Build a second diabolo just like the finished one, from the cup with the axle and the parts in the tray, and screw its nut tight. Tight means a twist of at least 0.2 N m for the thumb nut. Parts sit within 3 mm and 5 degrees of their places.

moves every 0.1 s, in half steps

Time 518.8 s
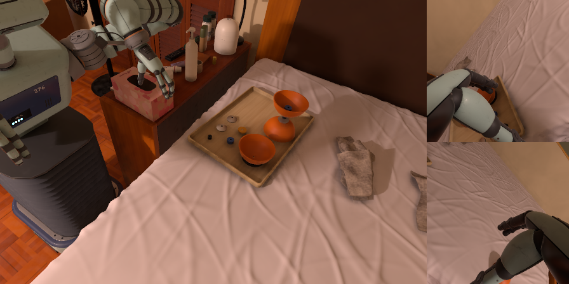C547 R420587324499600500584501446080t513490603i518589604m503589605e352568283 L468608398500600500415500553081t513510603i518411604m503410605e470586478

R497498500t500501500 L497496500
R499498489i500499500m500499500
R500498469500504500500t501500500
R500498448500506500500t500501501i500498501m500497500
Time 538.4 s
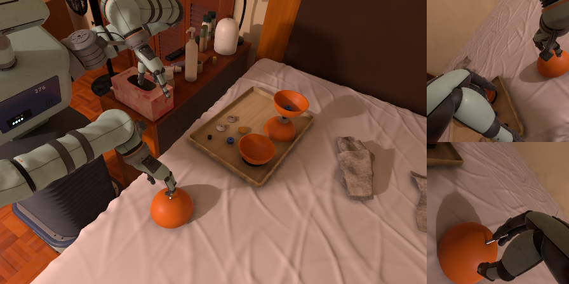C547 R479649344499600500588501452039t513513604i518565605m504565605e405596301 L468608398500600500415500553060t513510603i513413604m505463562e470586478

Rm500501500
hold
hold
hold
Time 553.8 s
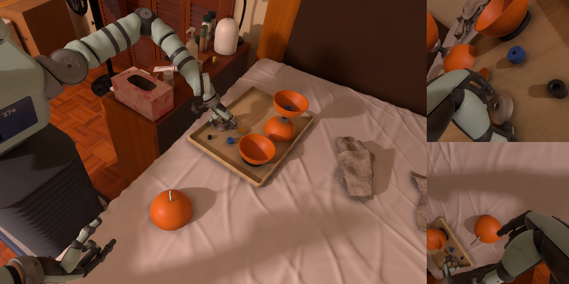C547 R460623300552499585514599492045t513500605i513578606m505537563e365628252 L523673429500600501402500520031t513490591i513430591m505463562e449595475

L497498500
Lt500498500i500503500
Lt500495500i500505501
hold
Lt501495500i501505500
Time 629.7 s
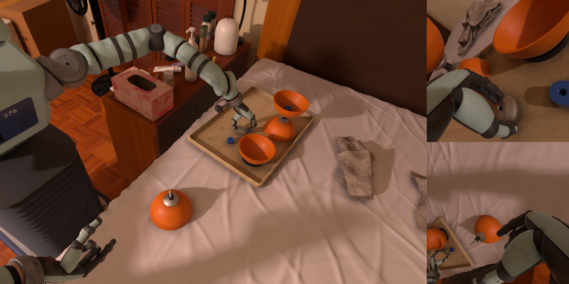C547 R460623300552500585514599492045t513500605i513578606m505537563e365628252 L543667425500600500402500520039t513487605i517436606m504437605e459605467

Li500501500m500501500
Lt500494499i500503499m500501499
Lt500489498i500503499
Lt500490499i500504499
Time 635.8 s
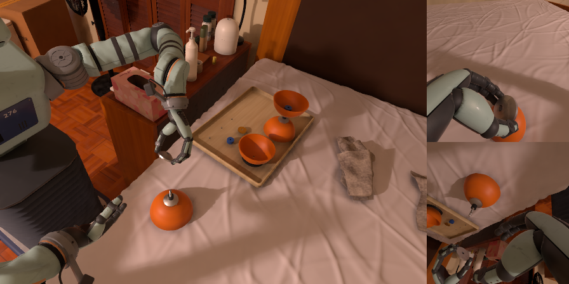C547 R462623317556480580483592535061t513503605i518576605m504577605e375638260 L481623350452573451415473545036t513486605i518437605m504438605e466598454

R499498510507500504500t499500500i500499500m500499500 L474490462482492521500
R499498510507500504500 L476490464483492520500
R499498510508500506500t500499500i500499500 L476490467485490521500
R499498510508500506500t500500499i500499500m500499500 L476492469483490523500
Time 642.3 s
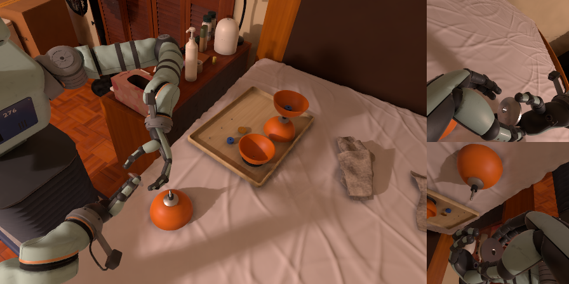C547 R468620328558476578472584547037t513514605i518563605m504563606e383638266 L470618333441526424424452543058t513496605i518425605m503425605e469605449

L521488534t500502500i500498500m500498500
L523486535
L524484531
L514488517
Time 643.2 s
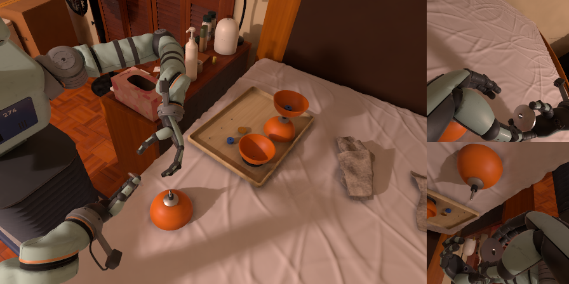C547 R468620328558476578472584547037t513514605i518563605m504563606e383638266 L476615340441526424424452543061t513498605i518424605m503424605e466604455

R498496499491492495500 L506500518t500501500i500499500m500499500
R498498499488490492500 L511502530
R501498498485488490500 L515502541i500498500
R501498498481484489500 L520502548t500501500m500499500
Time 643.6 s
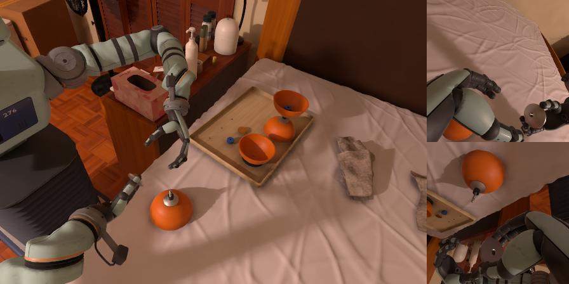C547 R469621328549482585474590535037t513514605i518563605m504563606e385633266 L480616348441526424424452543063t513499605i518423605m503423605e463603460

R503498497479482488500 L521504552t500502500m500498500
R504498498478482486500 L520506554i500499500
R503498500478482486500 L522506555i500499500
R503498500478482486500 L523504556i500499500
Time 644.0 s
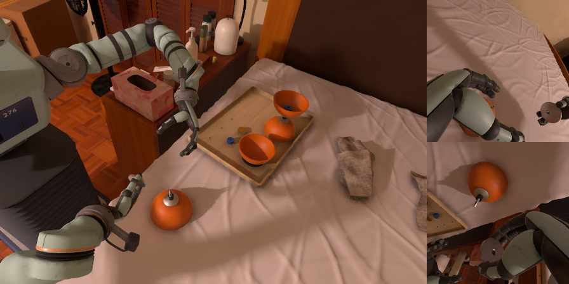C547 R470621328535492593480597516037t513514605i518563605m504563606e389625267 L485618360441526424424452543066t513500605i518421605m503421605e457601468

R503498500479482488500 L523502556t500501500i500498500m500499500
R503500500479482488500 L524502555
R506500500478482486500 L523504553t500501500m500498500
R504500501478482486500 L520504548
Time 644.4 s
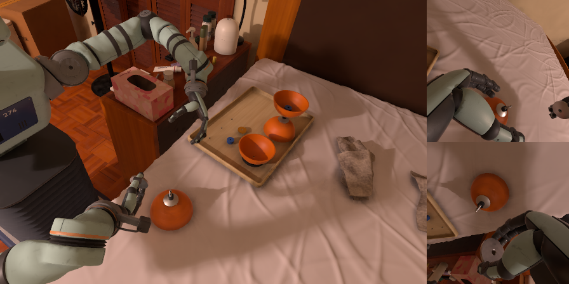C547 R471622328520505598489599497036t513514605i518563605m504563606e393617269 L491619372441526424424452543069t513501605i518420605m503420605e452597473

R502500501478482486500 L515504544t500501500e492512512
R503500500478482486500e517470520 L510504535e497528510
R503498503478482486500 L506502526e500526506
R505500504479482488500 L502500513
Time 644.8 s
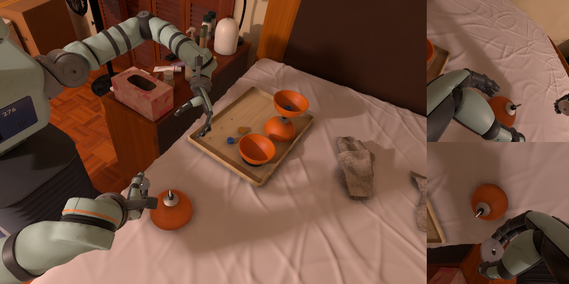C547 R472624329508521598501598479036t513514605i518563605m504563606e396611272 L494621379441526424424452543070t513502605i518420605m503419605e450599476

R506500502479482488500
R504500501478482486500
R502500504478482486500
R503500505478482486500
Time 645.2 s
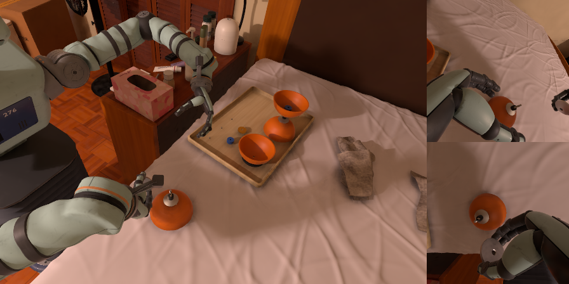C547 R473625329498534594513593466036t513514605i518563605m504563606e399604276 L494621379441526424424452543070t513502605i518420605m503419605e450599476

R506498505478482486500 L496498502
R506498505478482486500
R505500507478482486500
R504500508478482486500
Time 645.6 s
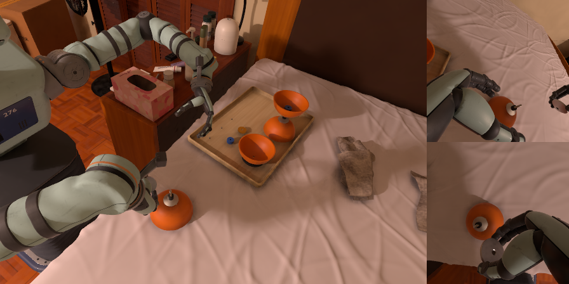C547 R475626330488553584530583453036t513514605i518563605m504563606e401599280 L494621379441526424424452543070t513502605i518420605m503419605e450599476

R505500510478482486500
R508500509479482488500
R509500511479480488500
R508498512479480485500
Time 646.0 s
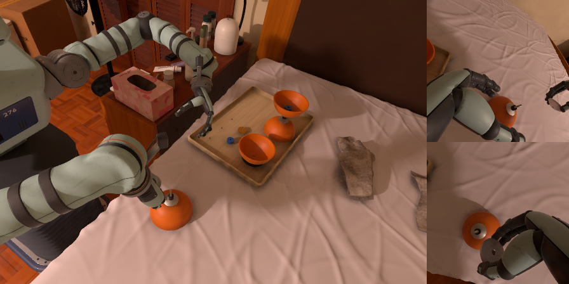C547 R477627332483565574543572446036t513514605i518563605m504563606e404595285 L494621379441526424424452543070t513502605i518420605m503419605e450599476

R508500512479482485500
R510500513478482486500
R508500515478482486500
R507500516478482486500
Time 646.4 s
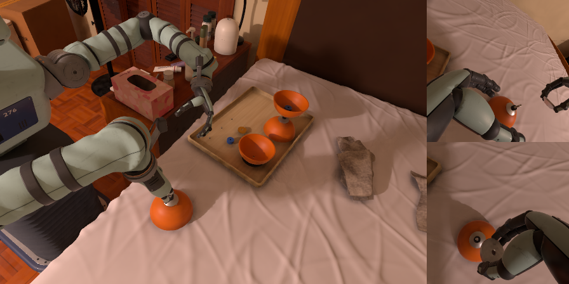C547 R480628335481580557560555442036t513514605i518563605m504563606e405591290 L494621379441526424424452543070t513502605i518420605m503419605e450599476

R507502514479482488500
R507502511480482486500
R507502511479482485500
R508504512478482486500
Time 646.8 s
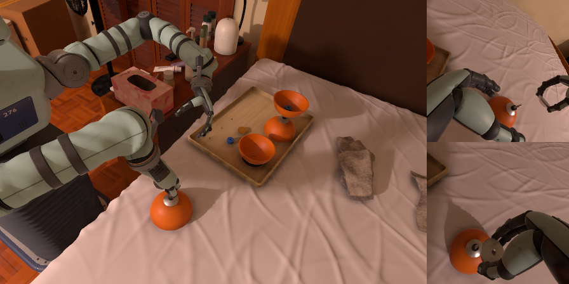C547 R483630337483590540573539444036t513514605i518563605m504563606e406589293 L494621379441526424424452543070t513502605i518420605m503419605e450599476

R506504515478482486500
R504506514478482486500
R504508511480480486500
R502510510480480486500
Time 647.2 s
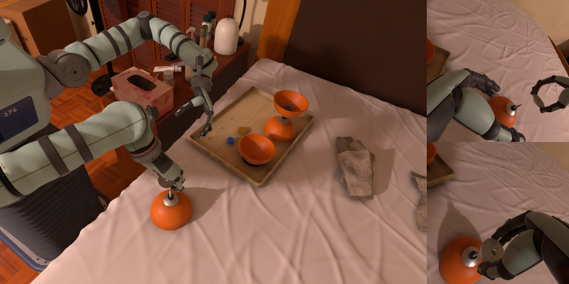C547 R484632339487596524583524450036t513514605i518563605m504563606e407588296 L494621379441526424424452543070t513502605i518420605m503419605e450599476

R501512508478482486500
R499512507478482486500
R498512506479482488500
R496516505483484489500
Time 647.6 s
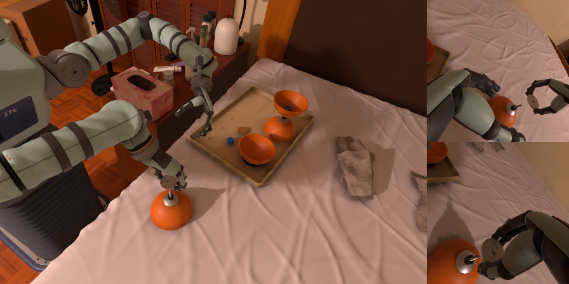C547 R485636341496600504592506461036t513514605i518563605m504563606e407587297 L494621379441526424424452543070t513502605i518420605m503419605e450599476

R497518503487488491500e504518498
R497524500491494495500
R496528502t501506499i499497500
R496516502
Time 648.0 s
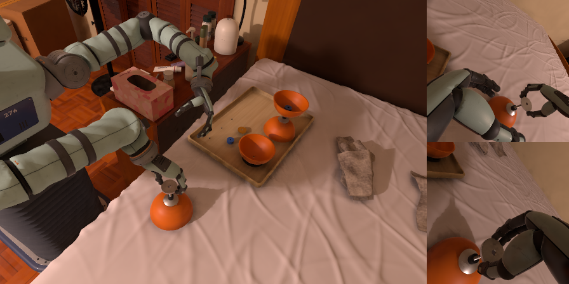C547 R485641341499600499594501465036t513514605i518563605m504563606e408591297 L494621379441526424424452543070t513502605i518420605m503419605e450599475

hold
R497498497
hold
hold
hold
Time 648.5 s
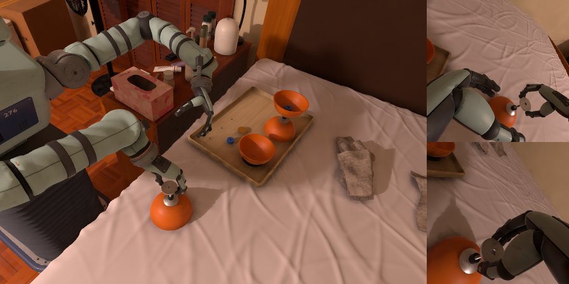C547 R485642341499600499594501465036t513514605i517563606m503563606e408591296 L494621379441526424424452543070t513502605i518420605m503419605e450599475

L495496503
hold
L495496503
hold
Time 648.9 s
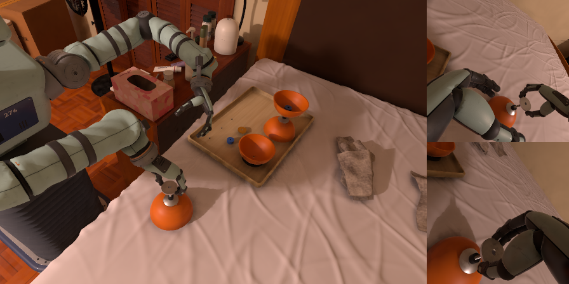C547 R485642341499600499594501465036t513514605i517563606m503563606e408591296 L494621379441526424424452543070t513502605i518420605m503419605e450598476

R497496500
hold
R497496500501500498500
R499498502504500495500
R500500500504500495500
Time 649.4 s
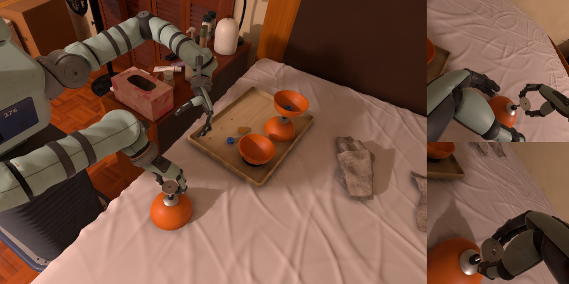C547 R486642341500600500594500465036t513514605i517563606m503563606e408592296 L494621379441526424424452543070t513502605i518420605m503419605e450598476

R498500499503500497500
Rt499506499
R497498500
hold
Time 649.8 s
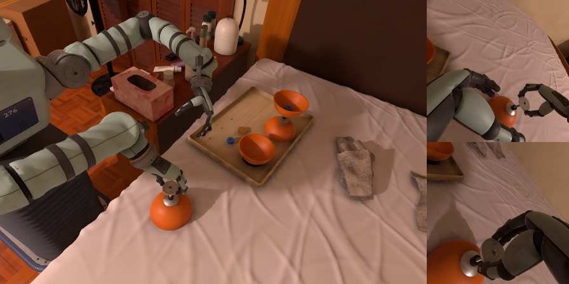C547 R486643341502600501594499465036t513514604i517563606m503563606e408592295 L494621379441526424424452543070t513502605i518420605m503419605e450598476

hold
hold
R496498499
R496502499
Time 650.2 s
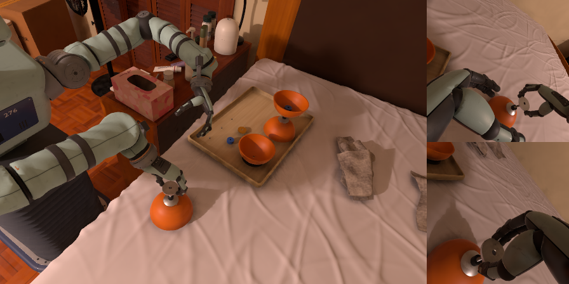C547 R486643341501600501594499465036t512514604i517563606m503563606e408592295 L494621379441526424424452543070t513502605i518420605m503419605e450598476

R498502499
R498502499
R496502499
R496504499
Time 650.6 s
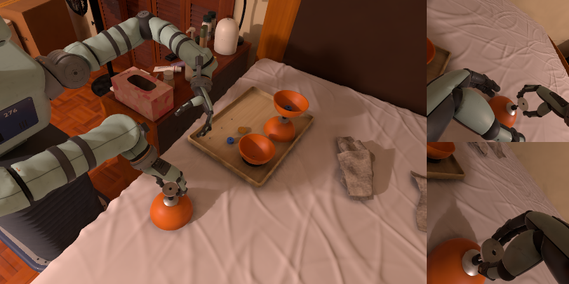C547 R486645341502600501594499465036t512514604i517563606m503563606e408593295 L494621379441526424424452543070t513502605i518420605m503419605e450598476

R498504499
R498504499
R497506497
R497506497
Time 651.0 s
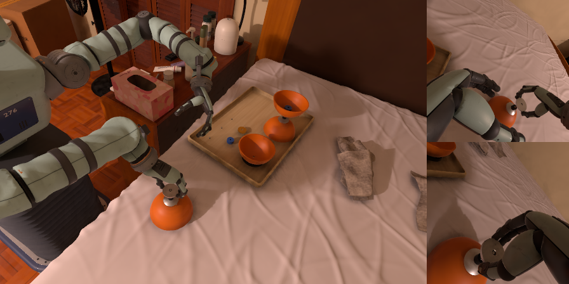C547 R486646341502600501594499465036t512514604i517562606m503563606e408594295 L494621379441526424424452543070t513502605i518420605m503419605e450598476

R498502499
hold
hold
R497500500
R497502500
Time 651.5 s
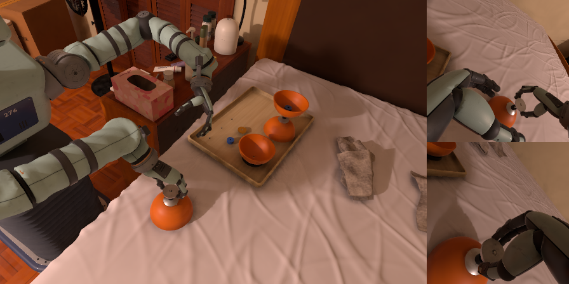C547 R486647341502600501594499465036t512514604i517562606m503563606e408595295 L494621379441526424424452543070t513502605i518420605m503419605e450599476

R497504497
R497506497
R497508497
R496508499
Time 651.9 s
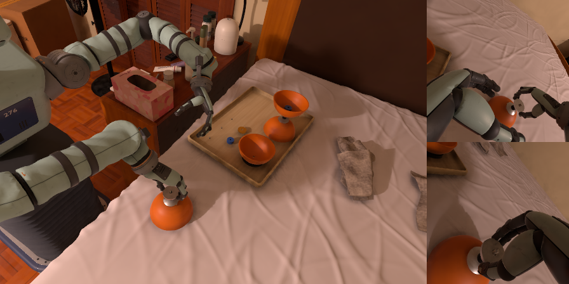C547 R486649341501600501594499465036t512514604i517562606m503563606e408596295 L494621379441526424424452543070t513502605i518420605m503419605e450599476

R497506500
R498502499
hold
hold
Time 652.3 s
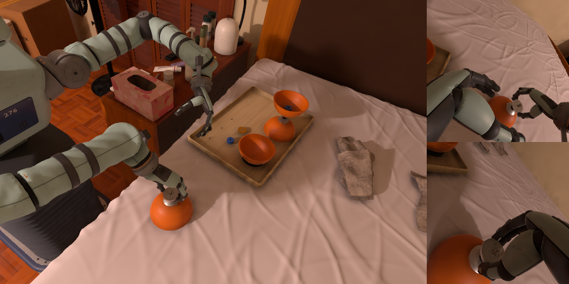C547 R486650341501600501594499465036t512514604i517562606m503563606e409596295 L494621379441526424424452543070t513502605i518420605m503419605e450598476

hold
Rt500503500i500499500m500499500
Rt500501500i500499500m500499500
Rt500499500i500501500m500501500
Rt500498500i500502500m500502500
Rt500498500i500503500m500503500
Rt500497500i500503500m500504500
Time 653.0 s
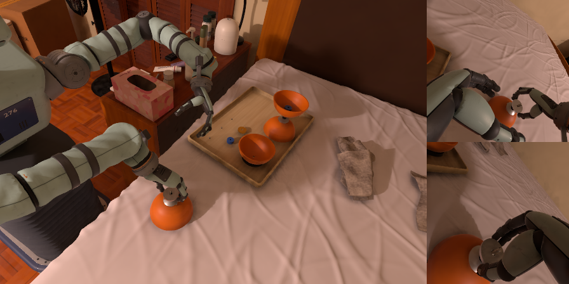C547 R486650341501600501594499465040t512512605i517564606m503565606e409596295 L494621379441526424424452543070t513502605i518420605m503419605e450598476

Rt500492500i500510500m500508500
Rt500493500m500508500
R497498500t500495500
hold
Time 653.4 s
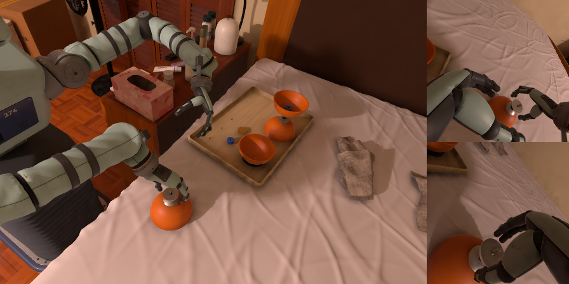C547 R486650341502600501594499465054t512505605i517573606m503572606e409596295 L494621379441526424424452543070t513502605i518420605m503419605e450598476

hold
hold
R497476500499500502500
R497458500
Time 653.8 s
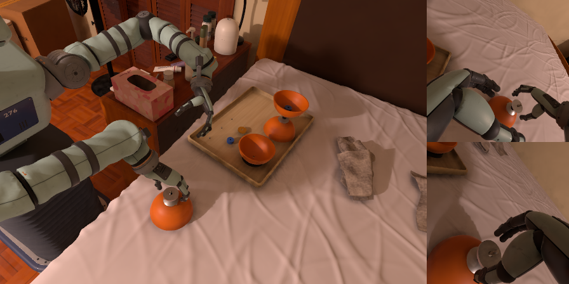C547 R486649341501600501594499465057t512504605i517574606m503574606e409595295 L494621379441526424424452543070t513502605i518420605m503419605e450598476

R496454499500500503500
R495460496505500504500t500501500
R496476489516504500500t501503500m500499499
R494492479525506498500t501507500i500498500m500498499
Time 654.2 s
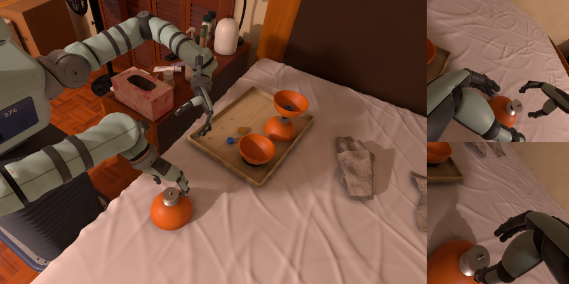C547 R486641340500600509593503463055t513506605i517574606m503573605e407592294 L494621379441526424424452543070t513502605i518420605m503419605e450598476

R489498470529506496500t501500500i500502500m500500499
R487498463529506496500t500504500i500499500m500498500
R487500457531508497500t500497500m500500501e473546443
R486502454531508497500i500500499
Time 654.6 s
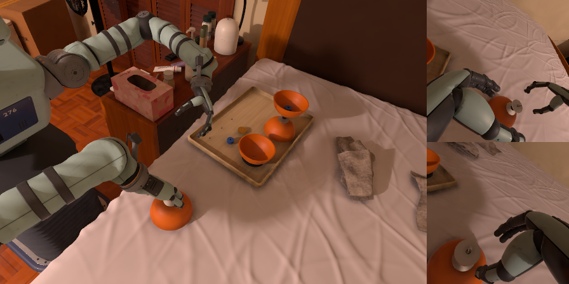C547 R484641332503595532591510460052t513508605i517573606m503572605e402599281 L494621379441526424424452543070t513502605i518420605m503419605e450599476

R485504450529506496500i500499499m500501500
R483506452531506497500t500499500
R483506455531506497500
R487504457529506496500i500499500
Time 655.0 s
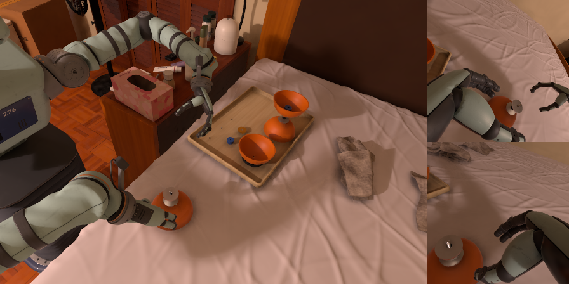C547 R481643322508585552589517458054t513506605i517573605m503573605e393608269 L494621379441526424424452543070t513502605i518420605m503419605e450599476

R487506466531508497500m500499500
R489510473531508497500i500499500m500499500
R491514479529506496500t500504500i500496500
R493520486529506496500t500502500i500499500m500498500
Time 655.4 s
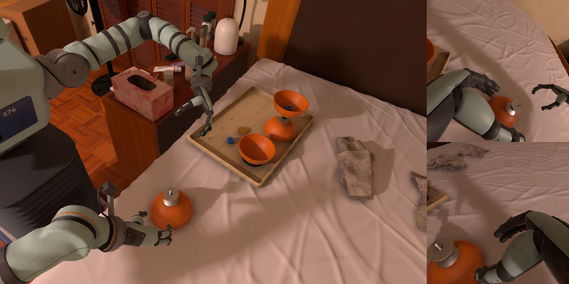C547 R479645317513570570588525459051t513507605i517570605m503572605e386618263 L494621379441526424424452543070t513502605i518420605m503419605e450599476

R493532489531506497500t500503500i500497500
R494542492531506497500t500501500i500500501m500498500
R495546493527506496500
R497544495524506497500i501500500
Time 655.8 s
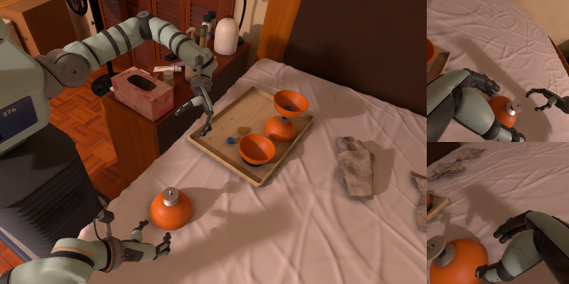C547 R479655316517553583586532461049t513509605i517570606m503570605e380631262 L494621379441526424424452543070t513502605i518420605m503419605e450599476

R497536497518506497500
R498526499513504498500
R497512500
R496502499503500500500
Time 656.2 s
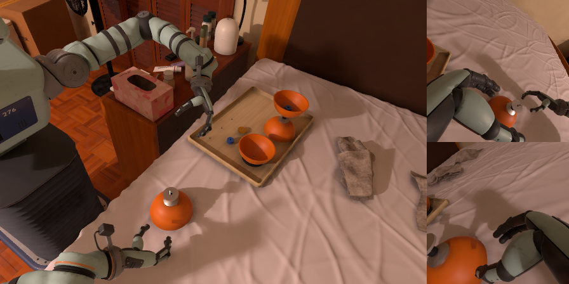C547 R479660316520546586586534462048t513509605i518569605m503570605e378638263 L494621379441526424424452543070t513502605i518420605m503419605e450599476

hold
Ri499500500
hold
L499498504504498495500t500496501i500503501m500501500
L503500505506496492500t500499500i500501500m500502500e504510498
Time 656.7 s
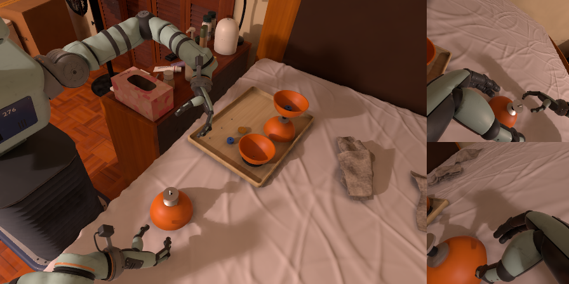C547 R479660315520546587586535462048t513509605i517570605m503570605e378638263 L494621380441528424423452542070t513502605i518420606m503419605e450598476

L509502508512496489500t500498500i500502500m500501500
L512506510516496485500t500496500i500503500m500502500e505512497
L515506510517494480500t500499500i500501500m500502500
L518508510518494479500t500498500i500501500
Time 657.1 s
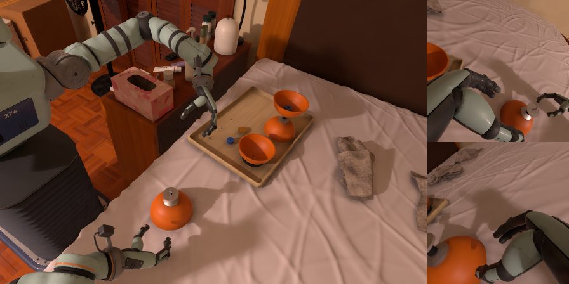C547 R479660315520546587586535462048t513509605i517570605m503570605e378639262 L498624381448542426416457534064t513498605i518423606m503421605e450599475

L517504511521494478500t500501500m500502500
L515506513522492477500t500500499m500501500
L517508511521492476500t500496500i500503500m500502500
L518508510519494477500t500498500m500504500
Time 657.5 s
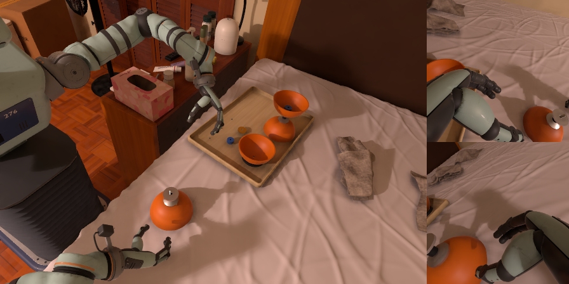C547 R479660315520546587586535462048t513509605i517570605m503570605e378639262 L503626383461561432408468524062t513498605i518424606m503423605e450596475

L519506508521494478500i500500499m500501500
L518508510521492478500t500496500i500501500m500501500
L518508510521492478500t500500499m500502500
L518508510521494478500t500497500i500505500m500505500
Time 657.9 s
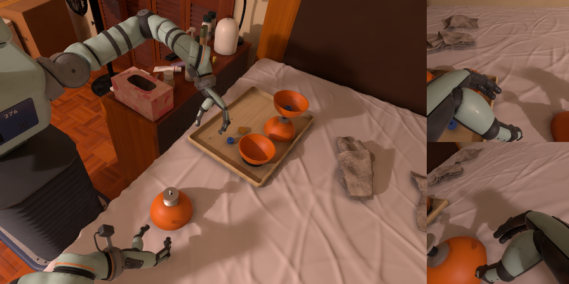C547 R479660315520546587586535462048t513509605i517570605m503570605e378639262 L509629385475577441403480515056t513494605i518425605m503425605e451597474

R497496500 L519510508519494477500t499500500i499500500m500502500
L519512508521494476500t500495500i500503500m500501500
L519512511522494477500t500498500i500502500m500502500
L519510511521492478500t500496500i500505500m500505500
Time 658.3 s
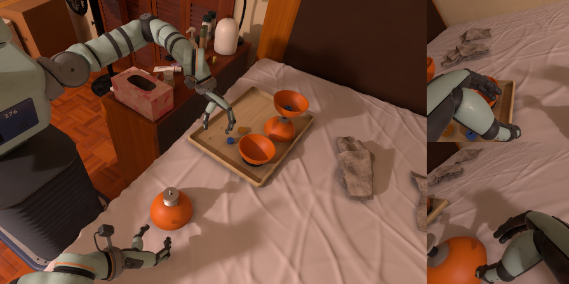C547 R479660315520546587586535462048t513509605i517570605m503570605e378639262 L515633388492588454400496508051t513492605i518428605m503428605e453599473

L519508508519492477500t500496500i500504500
L519508508519494477500i500502500m500501500
L519510508521494478500t500499500i500502500m500502500
L519510508521494478500
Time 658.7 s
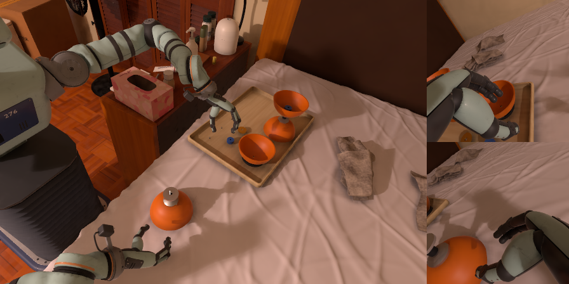C547 R479660315520546587586535462048t513509605i517570605m503570605e378639262 L520636390510594468401511504044t513489605i518432605m503432605e456603471

L519510506519494477500t500497500i500503500m500503500
L519510508521492476500t500498500
L519510508522492477500t500496500i500505500m500504500
L519510506521494478500t500498500i500502500m500501500
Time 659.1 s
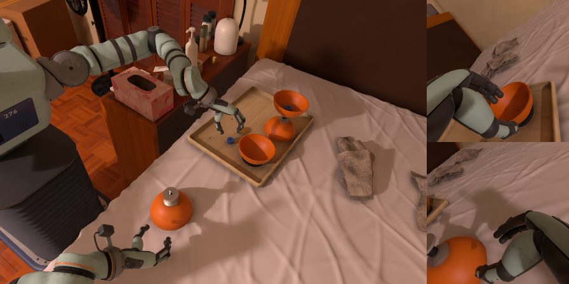C547 R479660315520546587586535462048t513509605i517570605m503570605e378639262 L525639392525595482404526502040t513487605i518434605m503434605e459608468

L517510504517494480500t500494499i500504499m500503499
L515510504516494482500t500496500i500503500m500503500
L507506504513496485500t500498500m500502500
L504502501509498489500t500495500i500505500m500503500
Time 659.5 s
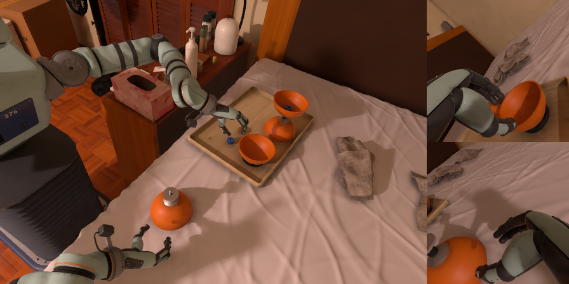C547 R479660315520546587586535462048t513509605i517570605m503570605e378639262 L530642394540591497409540502031t513483604i518439605m503438605e461613465

L502500501t500499500i500501500m500501500
L499496502
Li500498500
hold
Lt500501500
hold
